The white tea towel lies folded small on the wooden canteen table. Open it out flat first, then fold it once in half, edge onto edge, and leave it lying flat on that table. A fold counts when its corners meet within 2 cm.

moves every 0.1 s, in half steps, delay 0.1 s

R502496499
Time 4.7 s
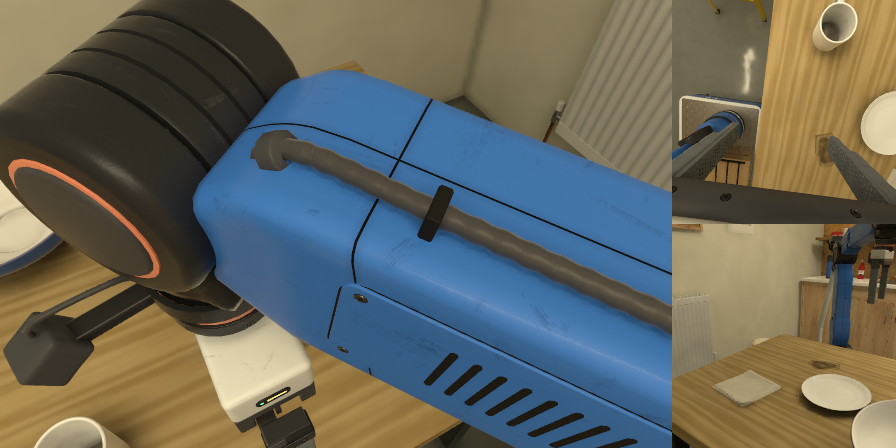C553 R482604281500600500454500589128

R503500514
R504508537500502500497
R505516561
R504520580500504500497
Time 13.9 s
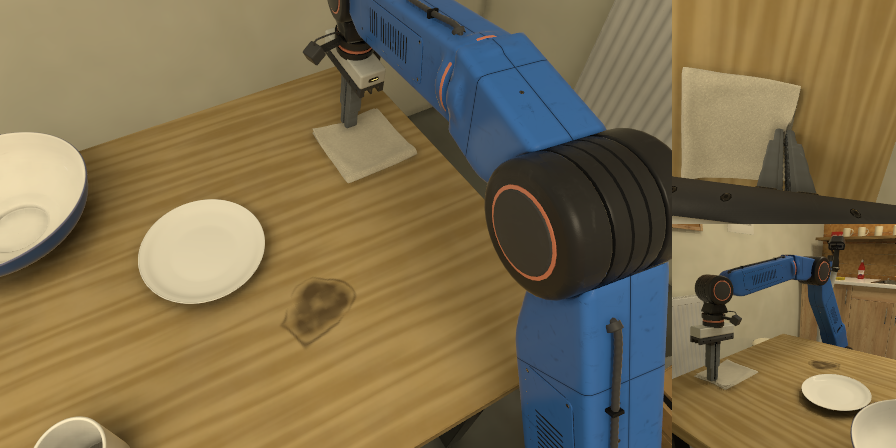C553 R503661430495599510454489588002

hold
hold
R505492497
R504478495
R504468495
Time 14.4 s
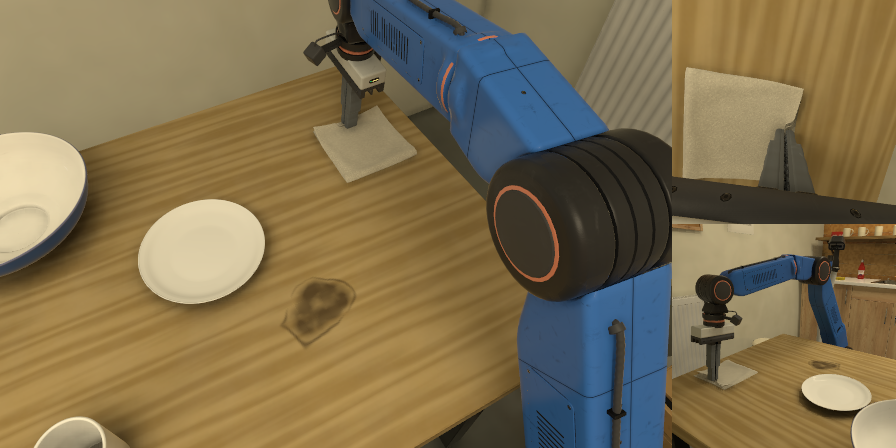C553 R503661430495599510454489588002

R504466495
R504478495
hold
hold
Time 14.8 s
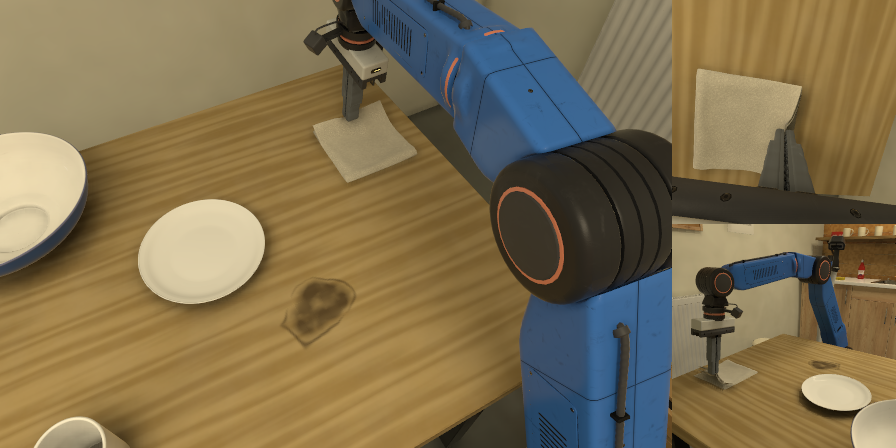C553 R503656429495599509454489588002

hold
R504480495494500497500
R509462486488500495500
R515442474487500493500
R522428461488500495500
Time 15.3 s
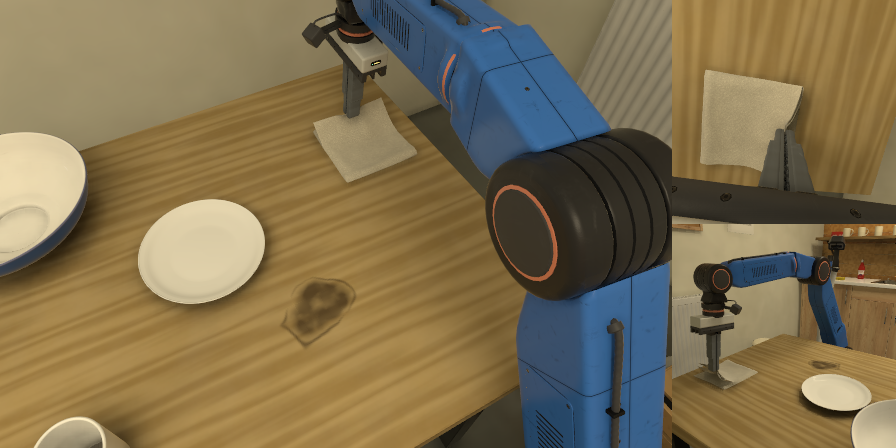C553 R504653428497600505454494588002

R529422444
R536426431
R542436421
R545452415
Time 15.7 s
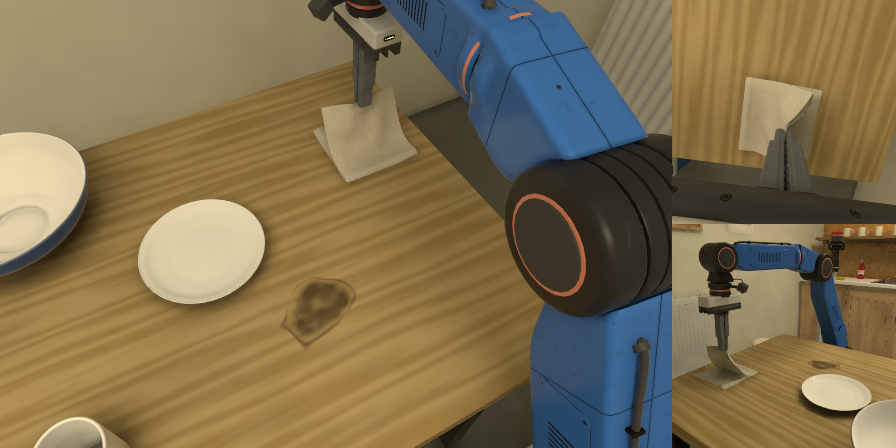C553 R510638417499600501454499589002

R548470411500500500500
R549484408505500502500
R549500408512500505500
R547512409518500509500
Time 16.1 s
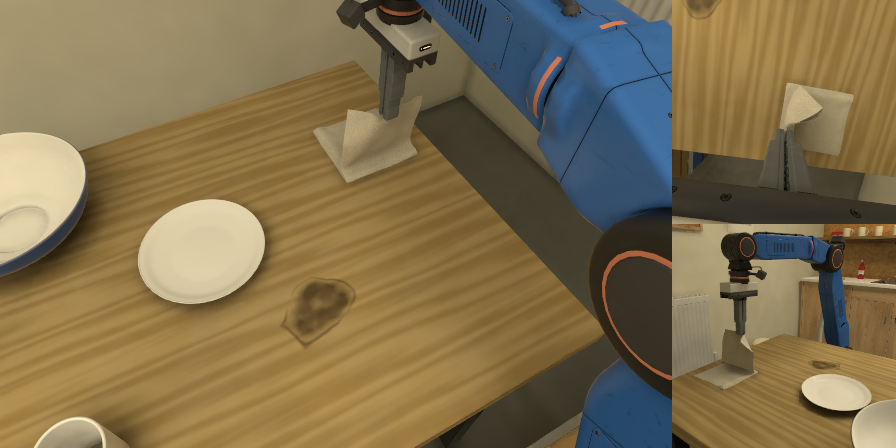C553 R519632399499600503454497589002

R544530416519500510500
R543544423522500511500
R537558433522500511500
R532568440522500511500
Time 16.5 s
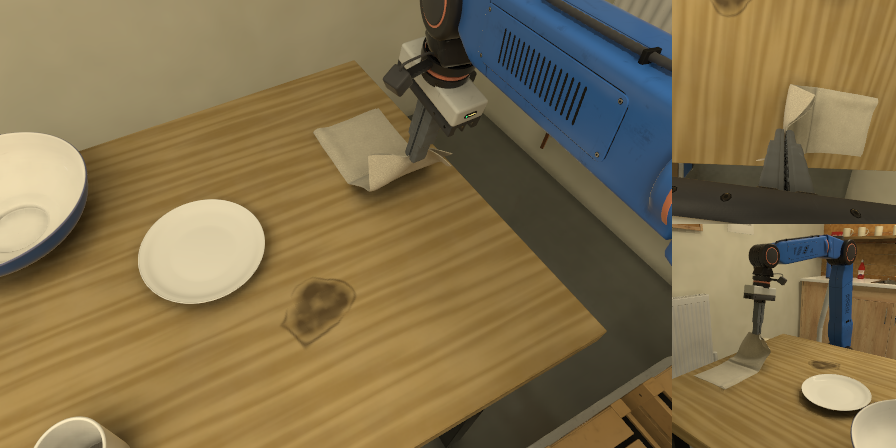C553 R529638381491598517455481587002

R524576456515502508500
R518576470510502506500
R511562483506500503500
R507542487505500502516
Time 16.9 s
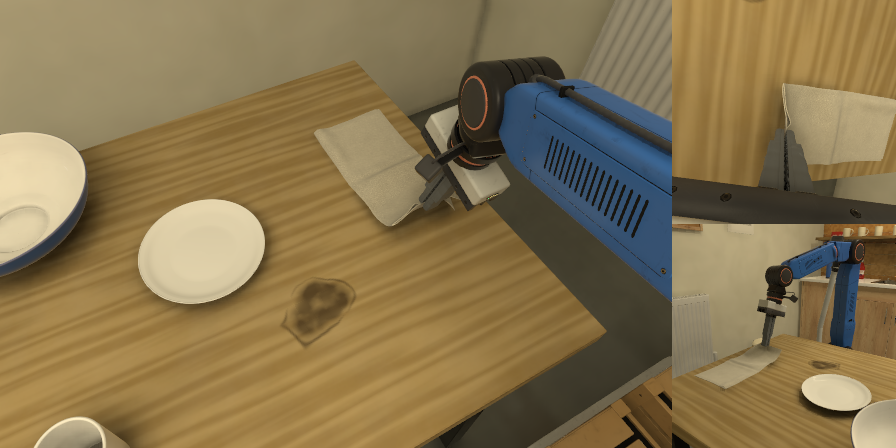C553 R534655371485595528457468584002

R505520493
hold
R504496498
hold
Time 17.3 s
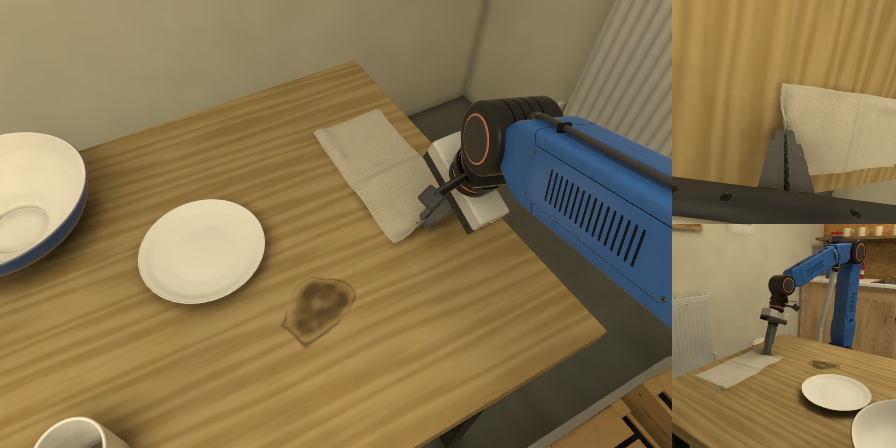C553 R535661369484594531457466584002

hold
hold
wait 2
R504498495
R506496490500500500504
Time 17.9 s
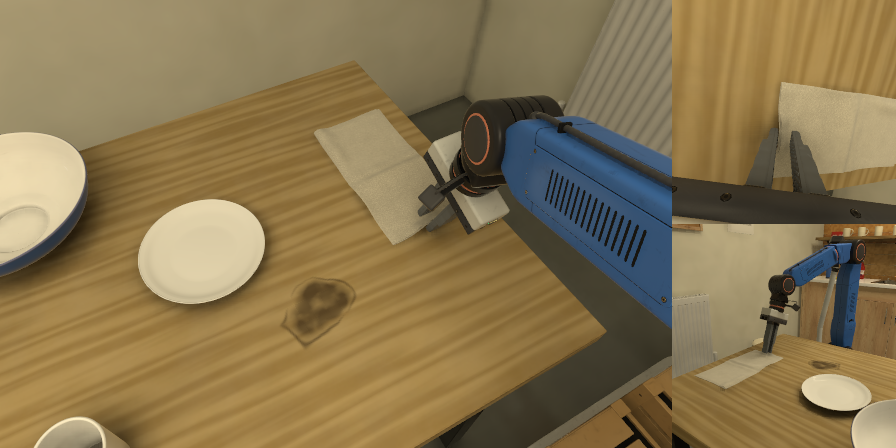C553 R535661369485594531457466584018

R509494484
R509492484500500500509
R508484489498506501500
R504474495496514502509
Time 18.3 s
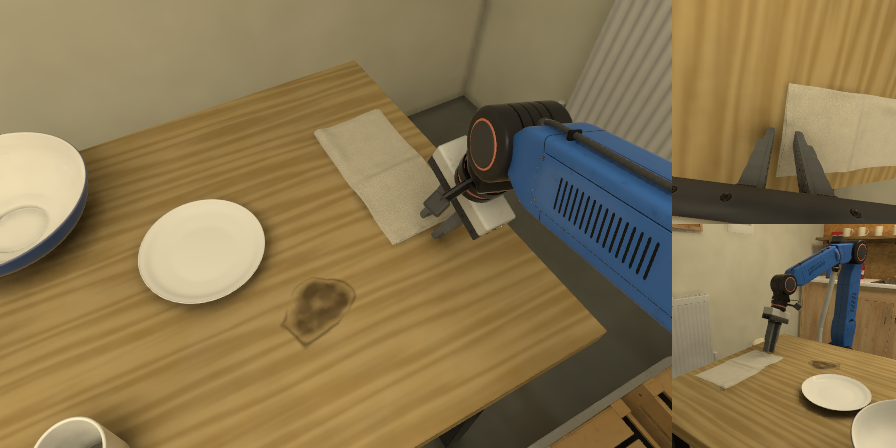C553 R536660366485594530457466584027

R503464501495520503500
R501458506493526504500
R496462522492532502500
R491468539492534502500
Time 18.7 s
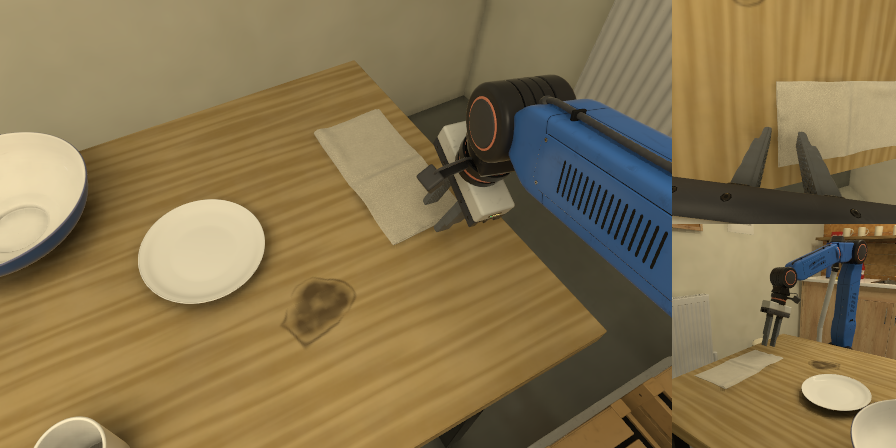C553 R536653367488595529473469591036

R490476550492536502500
R491480555491536505500
R490484558491534505500
R488486558493534504500
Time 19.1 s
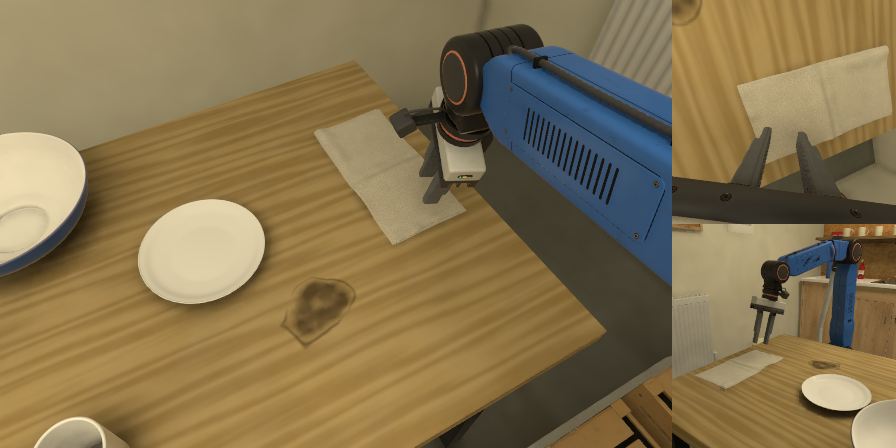C553 R533649378493597525499475597036

R486492559492536502500
R489498560492536502500
R489502560493534504500
R489500560493534504500
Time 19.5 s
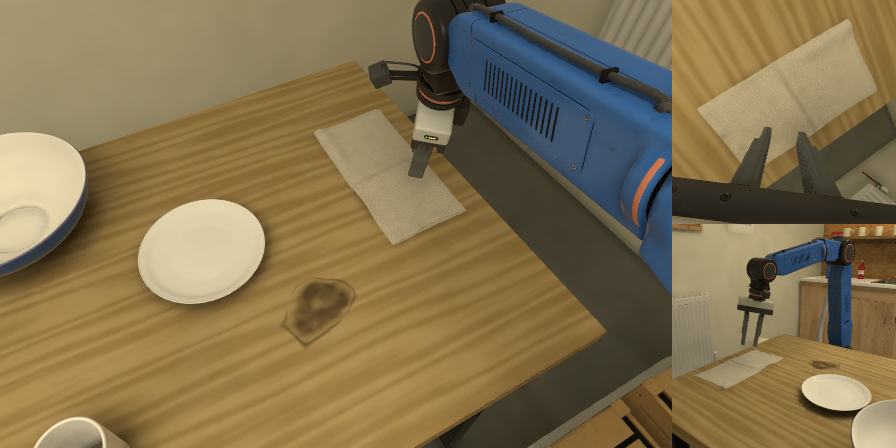C553 R530648391498598520524481595036

R487500561493536504500
R487502561492536502500
R489500560492534502500
R487500561493534504500
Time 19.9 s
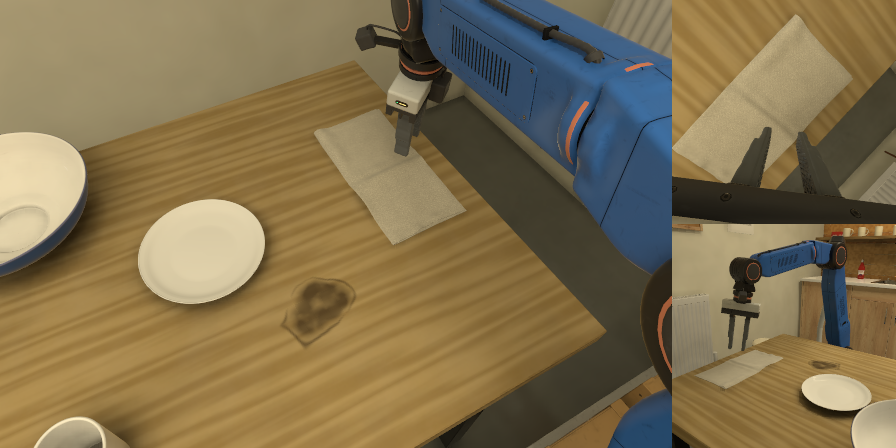C553 R527649404501599514549487586036

R487500561493534504500
R489502560493534504500
R489502560493536504500
R488502558493536504500
